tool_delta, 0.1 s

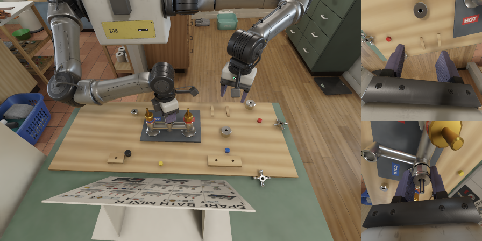R -71 512 434, 0 100 0, 42 0 -91, 32. L 163 436 458, 0 100 0, -89 0 46, 60. Base. Camera 1485, -4 78 62, 100 5 0

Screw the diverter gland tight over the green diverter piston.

R501500501500500500512 L500500500 B500500500
